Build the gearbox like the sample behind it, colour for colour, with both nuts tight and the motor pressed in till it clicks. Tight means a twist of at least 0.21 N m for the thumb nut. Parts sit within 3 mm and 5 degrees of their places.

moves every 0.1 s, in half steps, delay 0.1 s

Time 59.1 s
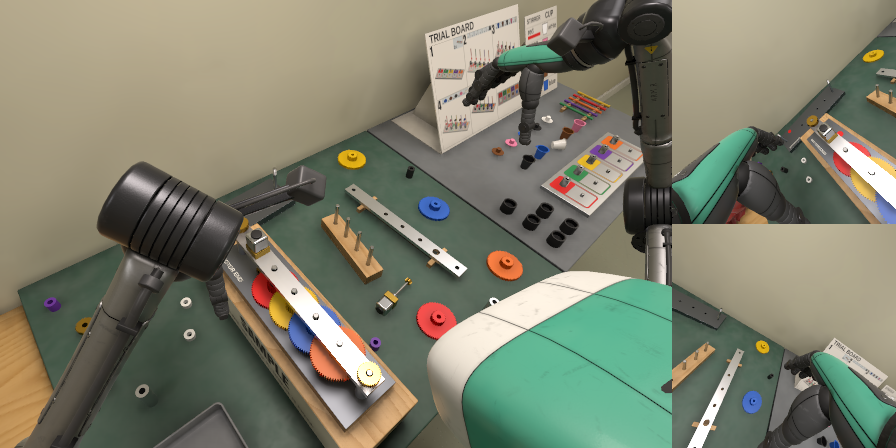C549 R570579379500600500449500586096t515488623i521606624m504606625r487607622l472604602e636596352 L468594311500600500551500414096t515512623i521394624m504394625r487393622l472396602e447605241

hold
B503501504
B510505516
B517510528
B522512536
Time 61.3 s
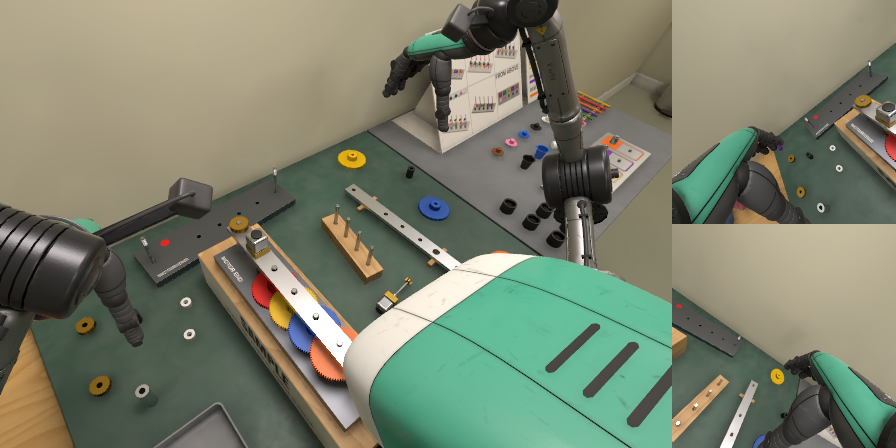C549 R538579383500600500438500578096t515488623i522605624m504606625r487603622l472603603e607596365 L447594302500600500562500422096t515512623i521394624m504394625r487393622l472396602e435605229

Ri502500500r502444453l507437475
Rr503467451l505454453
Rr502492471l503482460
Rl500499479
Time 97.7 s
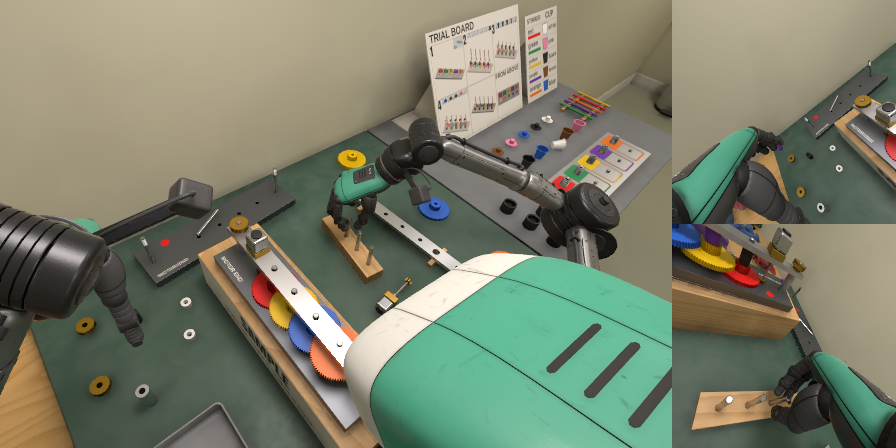C549 R517639371500600500400500499010t514531625i521555625m504556625r490540566l478540559e620618365 L447594302500600500562500422096t515512623i521394624m504394625r487393622l472396602e435605229

Rt501507499
hold
hold
Rt501506498
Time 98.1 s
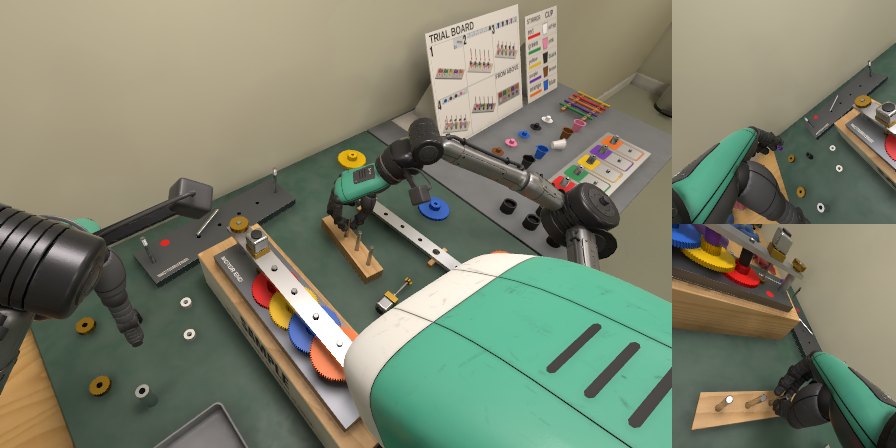C549 R517639371500600500400500499003t515538624i521555625m504556625r490540566l478540559e620618365 L447594302500600500562500422096t515512623i521394624m504394625r487393622l472396602e435605229

Rt502510497m500499500
Rt502511496
Rt501510496m500497499
Rt500509497
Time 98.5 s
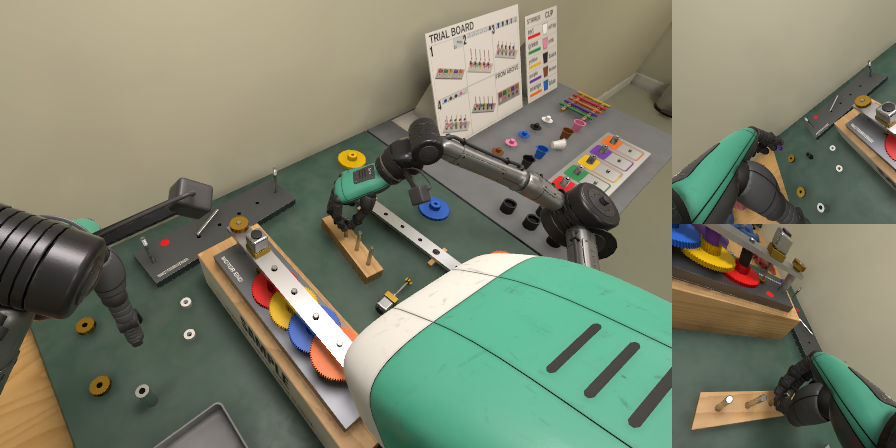C549 R517639371500600500400500499000t517544623i521556626m504557626r490540566l478540559e620618365 L447594302500600500562500422096t515512623i521394624m504394625r487393622l472396602e435605229

Ri499498500m500495498
Rt499506498
Rt498504499
hold
hold
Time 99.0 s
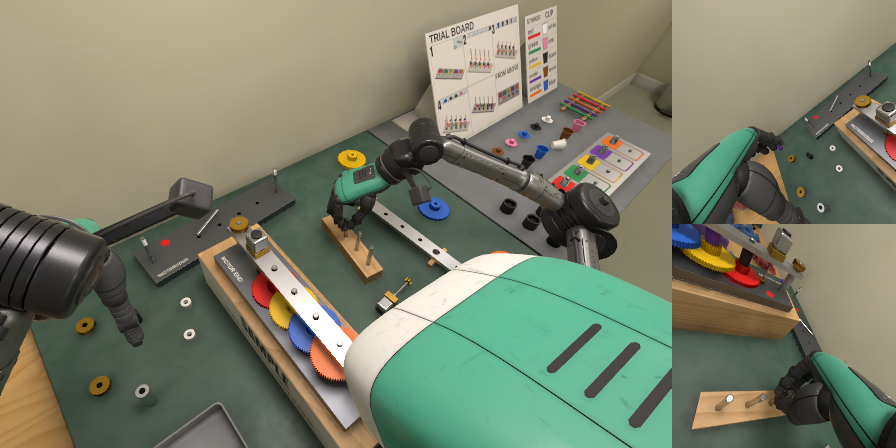C549 R517639371500600500400500499000t516545623i521556626m503557626r490540566l478540559e620618365 L447594302500600500562500422096t515512623i521394624m504394625r487393622l472396602e435605229

hold
R507496501497500510500
R513494503495500519500
R512492502497500513500
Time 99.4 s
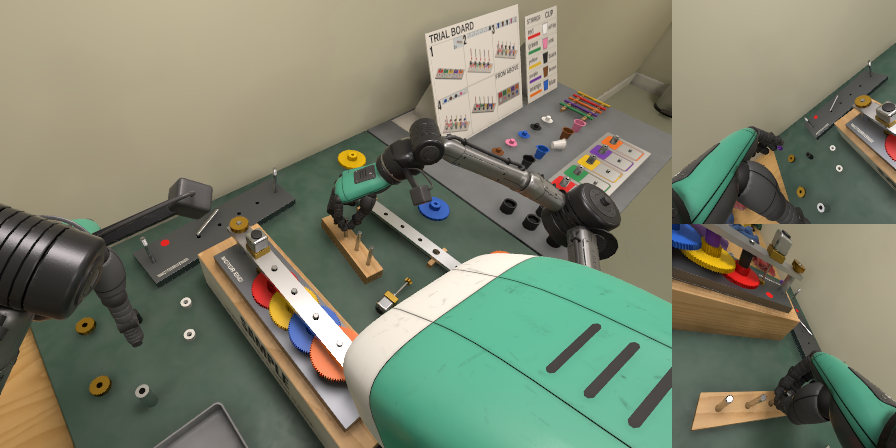C549 R517639371497600499400497499000t516544623i521556626m503557626r490540566l478540559e622618364 L447594302500600500562500422096t515512623i521394624m504394625r487393622l472396602e435605229

R506492499
R500490500
R497488500
R498490499
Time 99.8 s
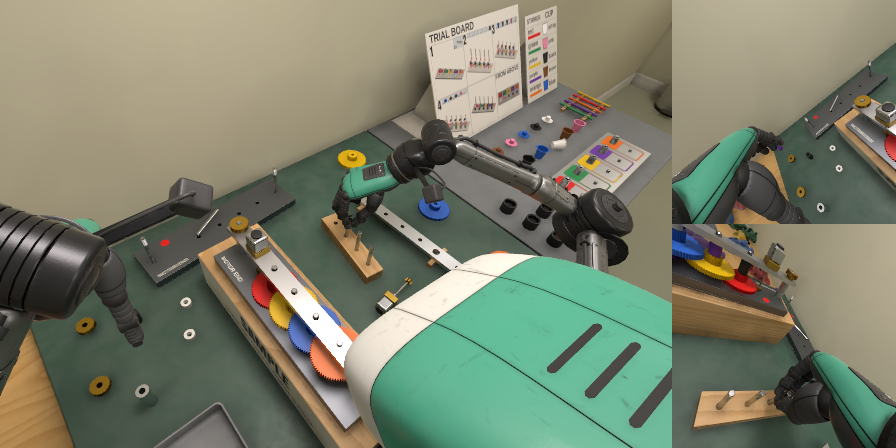C549 R519637371491600498400491499000t516544623i521556626m503557626r490540566l478540559e625618362 L447594302500600500562500422096t515512623i521394624m504394625r487393622l472396602e435605229

R501492498
hold
hold
hold
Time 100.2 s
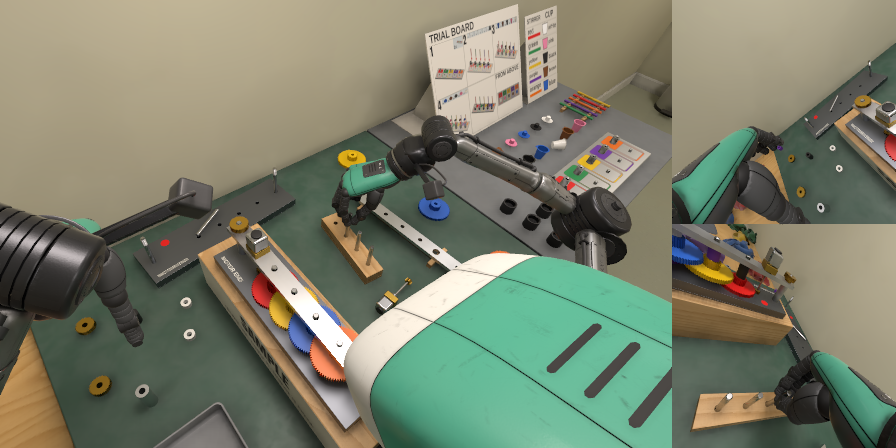C549 R519635371491600498400491499000t516544623i521556626m503557626r490540566l478540559e625618363 L447594302500600500562500422096t515512623i521394624m504394625r487393622l472396602e435605229

R500496500
R501490498
R501480498
R500474500
R499466502
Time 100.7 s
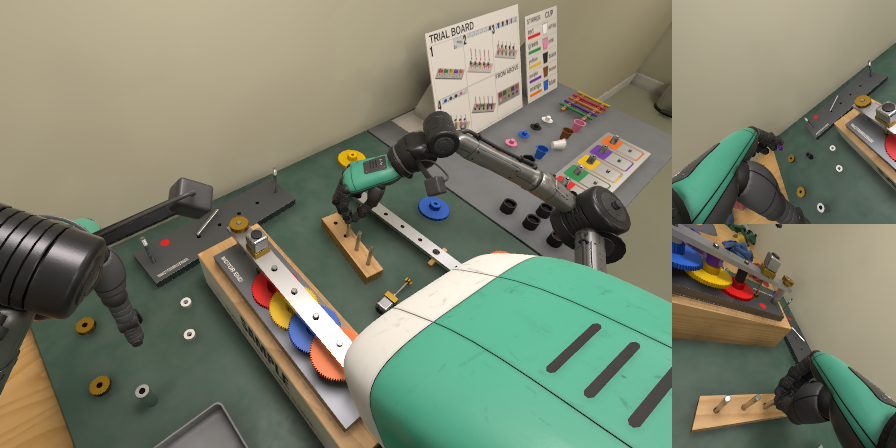C549 R519632371491600498400491499000t516544623i521556626m503557626r490540566l478540559e624618363 L447594302500600500562500422096t515512623i521394624m504394625r487393622l472396602e435605229

R494462501e488484505
R486462504500502500500
R474466509500506500500
R457478517500508500500
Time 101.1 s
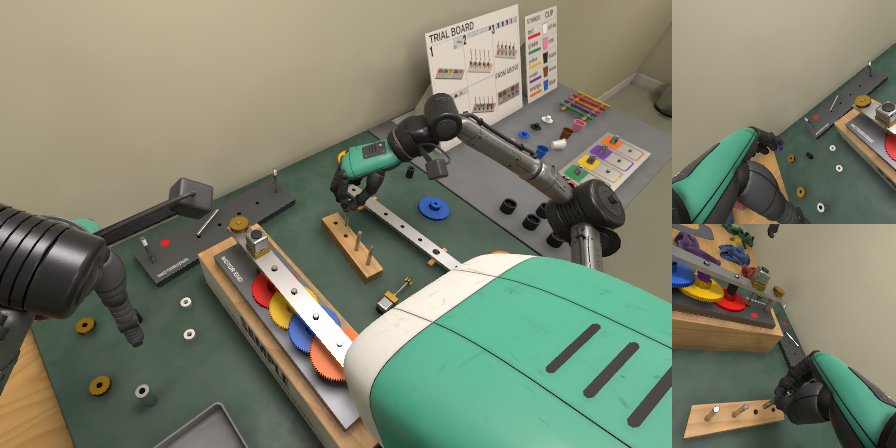C549 R516625372491600498400491500000t516545623i521556626m503557626r490540566l478540559e621615364 L447594302500600500562500422096t515512623i521394624m504394625r487393622l472396602e435605229

R448490522500510500500
R438496524502510501500
R433498525502510501500
R431498523502512501500
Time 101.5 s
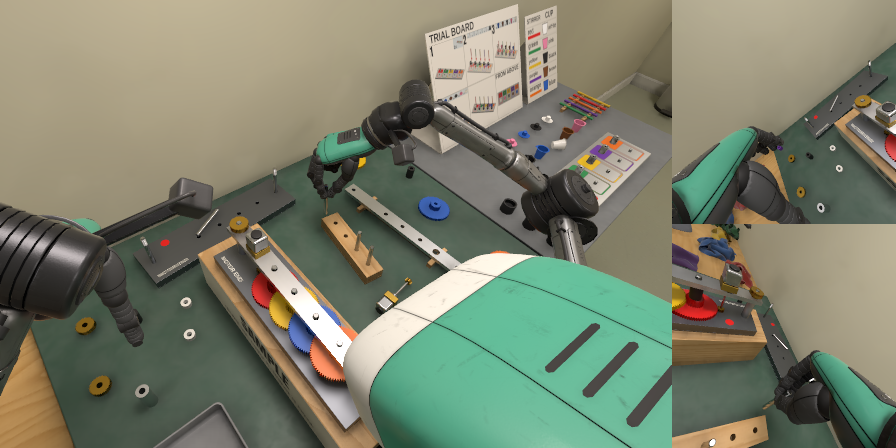C549 R504623377491600498401491507000t516545623i520556626m503557626r490540566l478540559e609613368 L447594302500600500562500422096t515512623i521394624m504394625r487393622l472396602e435605229

R431498523502512501500
R433498525502512501500e441484503
R433498527502512501500
R436496527502512501500
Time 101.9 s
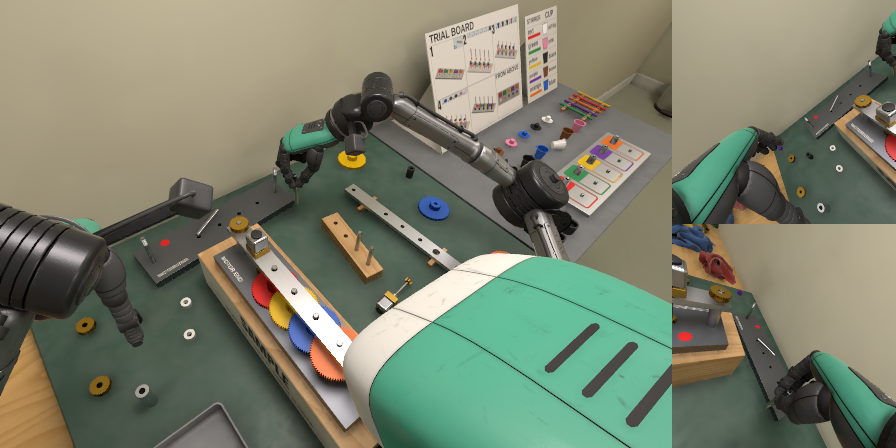C549 R488622383491600499402492517000t516545623i520556626m503557626r490540566l478540559e592610369 L447594302500600500562500422096t515512623i521394624m504394625r487393622l472396602e435605229

R435500524502512501500
R442508522502510501500
R452516520502506501500
R463522519502504501500
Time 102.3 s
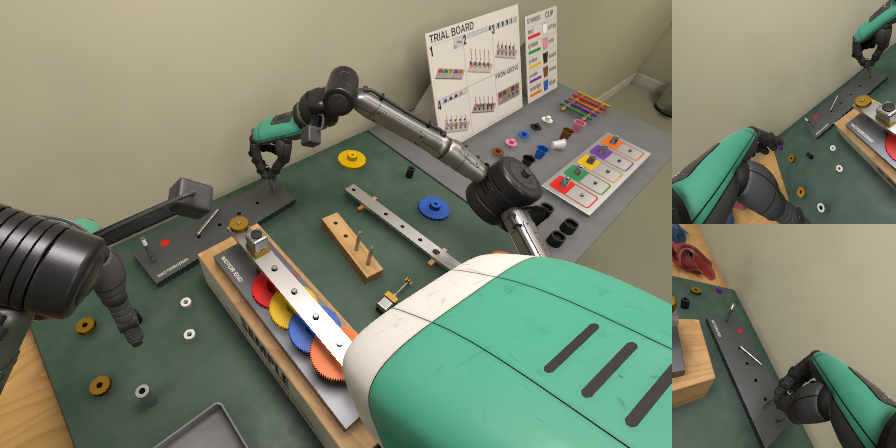C549 R475624388491600500403492523000t516545623i520556626m503557626r490540566l478540559e579609368 L447594302500600500562500422096t515512623i521394624m504394625r487393622l472396602e435605229

R473526517
R483526512
R488522508
R491514505
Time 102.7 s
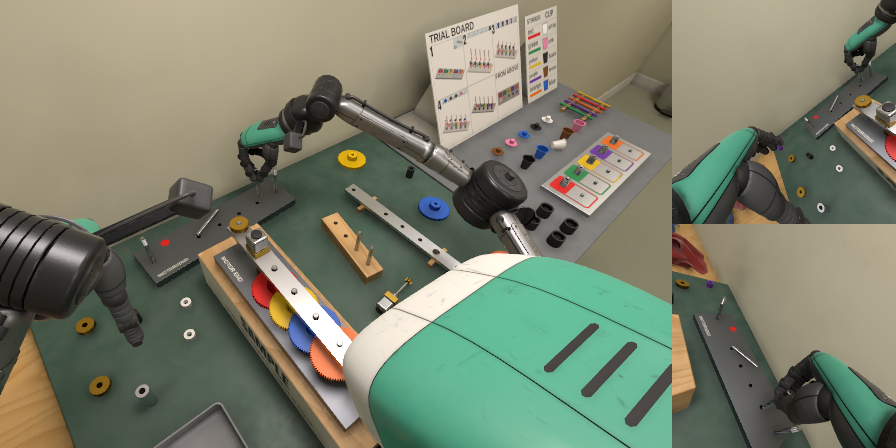C549 R470629391491600500403491524000t516545623i520556626m503557626r490540566l478540559e575611367 L447594302500600500562500422096t515512623i521394624m504394625r487393622l472396602e435605229

R495508503
hold
hold
hold
hold
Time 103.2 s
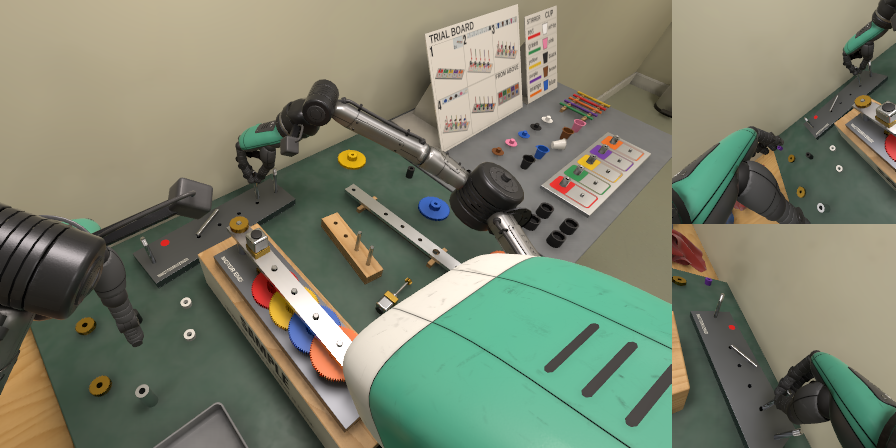C549 R470631392491600501403491524000t516545623i520556626m503557626r490540566l478540559e575612367 L447594302500600500562500422096t515512623i521394624m504394625r487393622l472396602e435605229

R501502498
R501506498500500503500
R501510498502500504500e513502503
R502514501502500504500
R502510501
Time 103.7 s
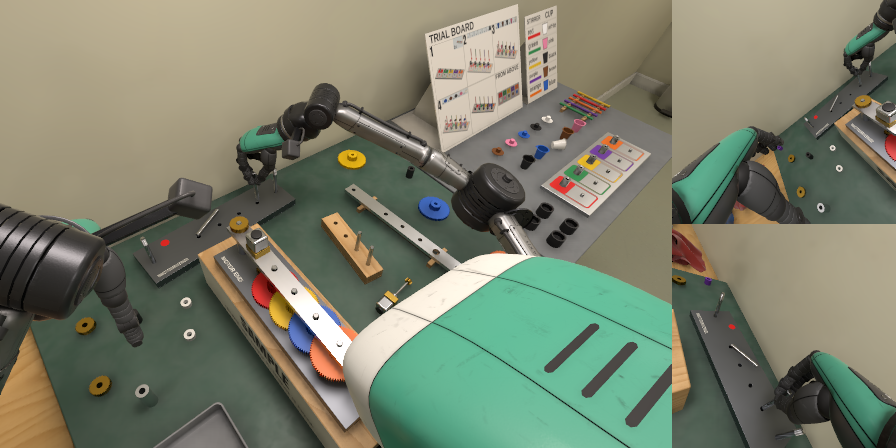C549 R470632392489599501404489524000t516545623i520556626m503557626r490540566l478540559e576612367 L447594302500600500562500422096t515512623i521394624m504394625r487393622l472396602e435605229

R500510500500500503500
hold
hold
hold
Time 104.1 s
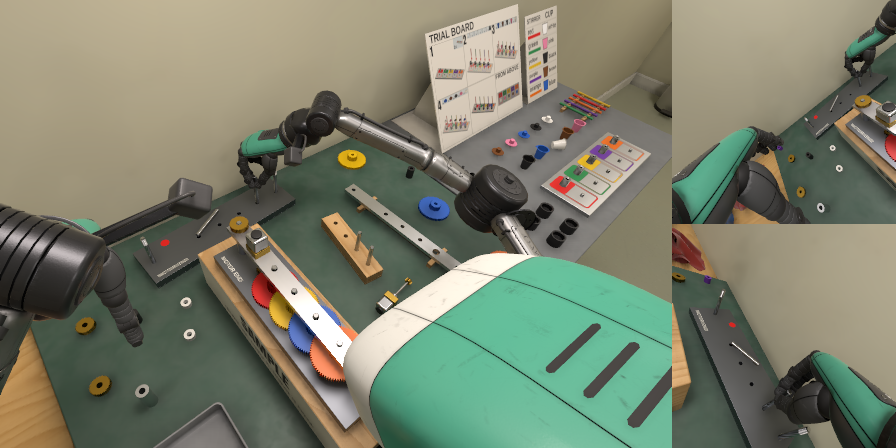C549 R470634392488599502404488524000t516545623i520556626m503557626r490540566l478540559e578613368 L447594302500600500562500422096t515512623i521394624m504394625r487393622l472396602e435605229

hold
R500500500
R502502501500500503500
R502504501
R501504498
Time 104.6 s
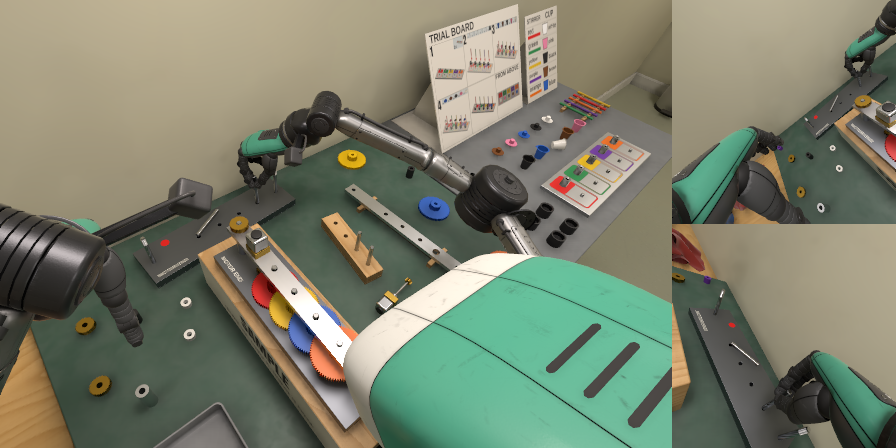C549 R470635392486599502404486524000t516545623i520556626m503557626r490540566l478540559e578614368 L447594302500600500562500422096t515512623i521394624m504394625r487393622l472396602e435605229

R500504497
R500504500
R500506500
hold
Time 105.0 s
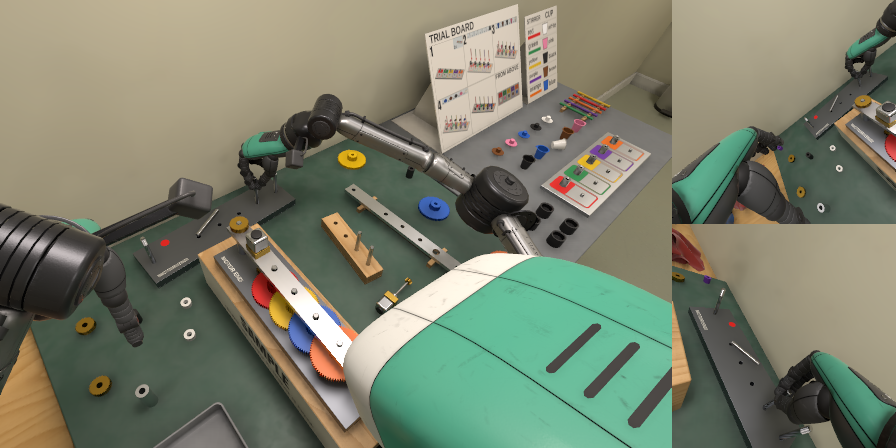C549 R470636392486599502404486524000t516545623i520556626m503557626r490540566l478540559e578614368 L447594302500600500562500422096t515512623i521394624m504394625r487393622l472396602e435605229

R501502498
hold
hold
hold
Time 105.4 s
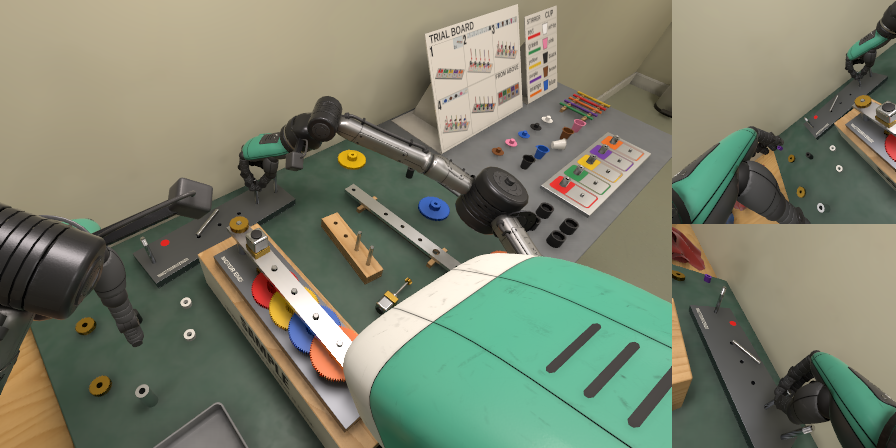C549 R470636392486599502404486524000t516545623i520556626m503557626r490540566l478540559e579615368 L447594302500600500562500422096t515512623i521394624m504394625r487393622l472396602e435605229

R500500500
R500504500
R500506500
R500506500
R500506500
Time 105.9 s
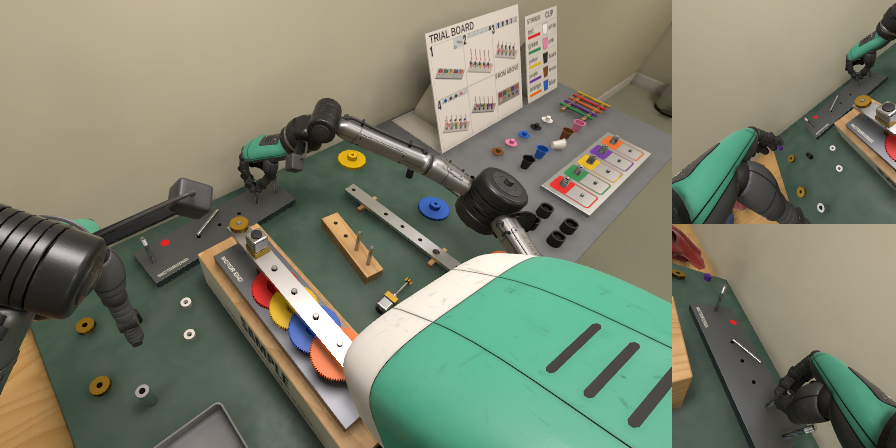C549 R470638392486599502404486524000t516545623i520556626m503557626r490540566l478540559e579615368 L447594302500600500562500422096t515512623i521394624m504394625r487393622l472396602e435605229

R501506498
R501504498t498498500i501501500
R500504500
Rt497499499
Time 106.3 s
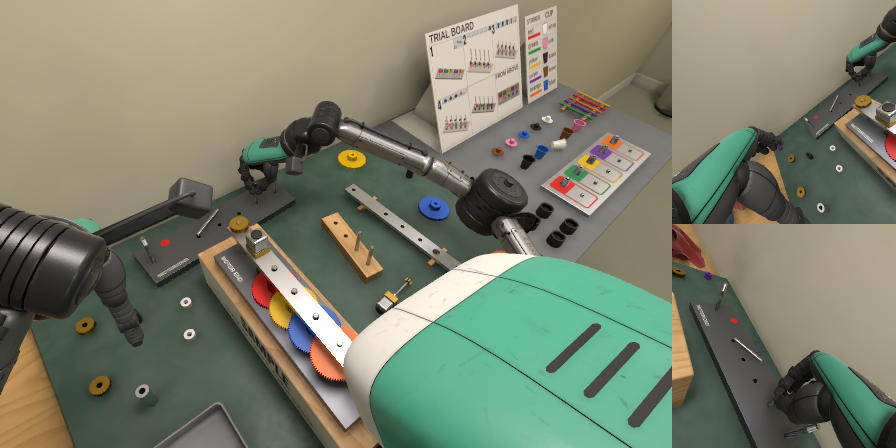C549 R470639392486599502404486524000t516544623i521555626m503556626r490540566l478540559e579616368 L447594302500600500562500422096t515512623i521394624m504394625r487393622l472396602e435605229

Rt497499499m500497499
Rt498501498i500499499
Rt499502498i499499499
Rt500497499m500501500
Rt501496500i499499500m500501500
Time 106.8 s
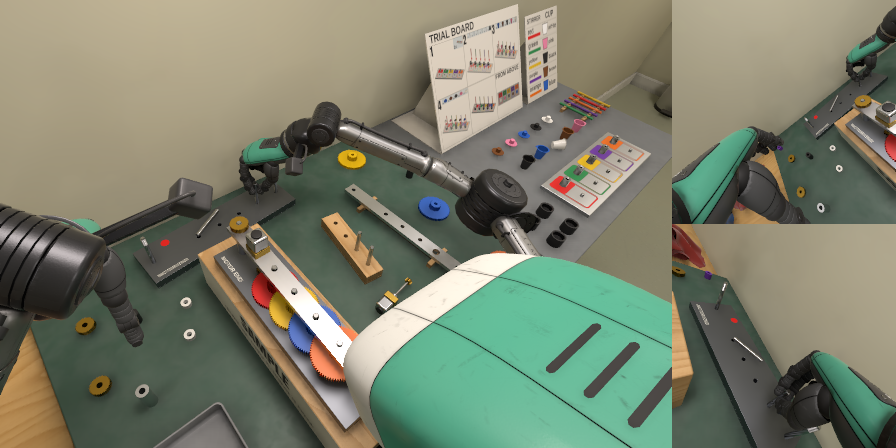C549 R469639392486599502404486524000t513541622i521556625m503554625r490540566l478540559e579616368 L447594302500600500562500422096t515512623i521394624m504394625r487393622l472396602e435605229

Rt501494501i499498500
Rt500492501i500498500
Rt499492501m500499500
Rt499493501
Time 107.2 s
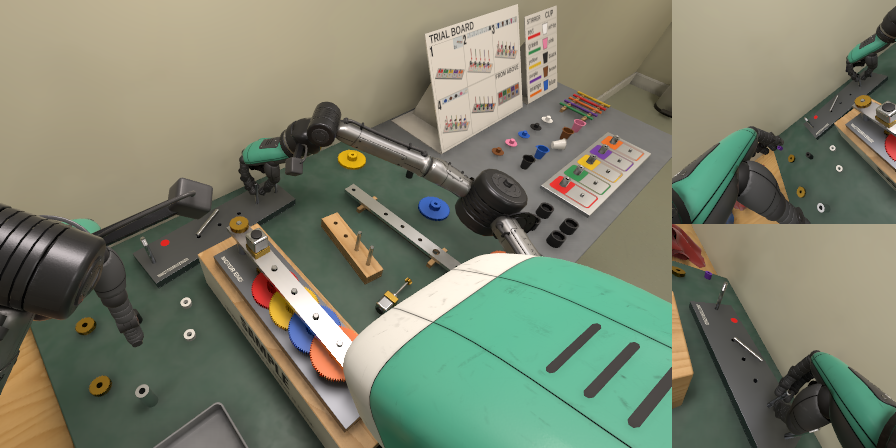C549 R469639392486599502404486524006t514534623i520555626m503555625r490540566l478540559e579616368 L447594302500600500562500422096t515512623i521394624m504394625r487393622l472396602e435605229

Rt499497500i501499499
hold
Ri501500500
Ri500501501
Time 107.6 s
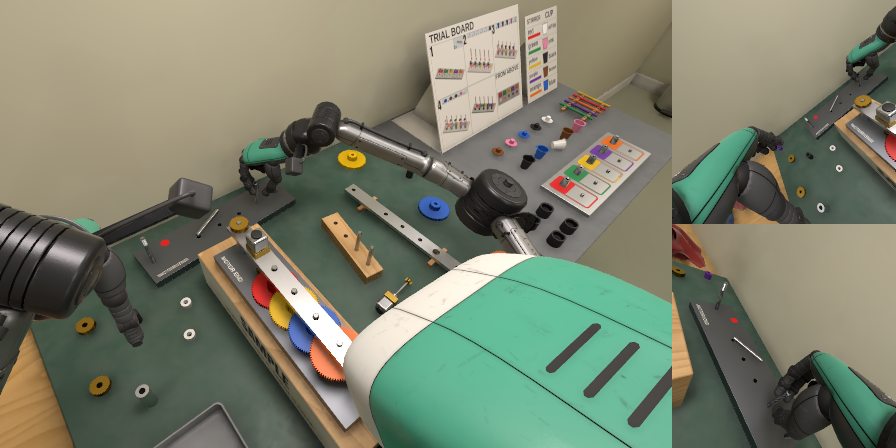C549 R469639392486599502404486524010t513530623i522555625m503554625r490540566l478540559e579616368 L447594302500600500562500422096t515512623i521394624m504394625r487393622l472396602e435605229

hold
Ri499501500
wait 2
R498498499i500499499
R494496501i500498499
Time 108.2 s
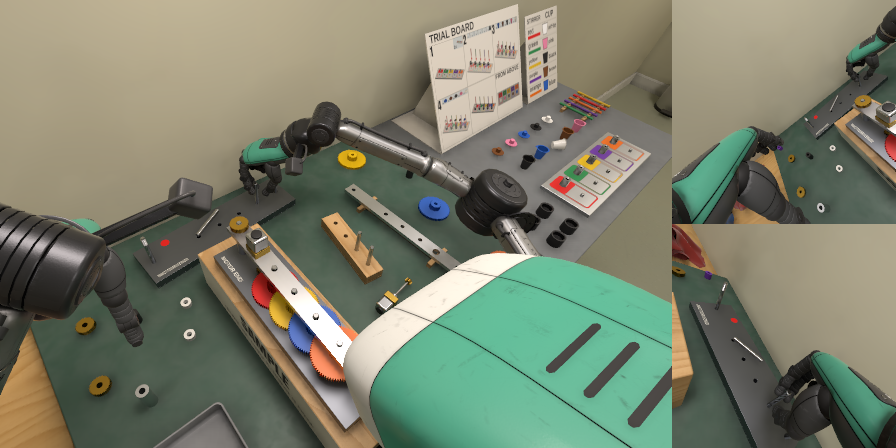C549 R469639392486599502404486524011t513530623i521557626m503554625r490540566l478540559e579616368 L447594302500600500562500422096t515512623i521394624m504394625r487393622l472396602e435605229

R494490501i500497499
R496482499
R498470499i500499500
R500462500t500499501i500501501
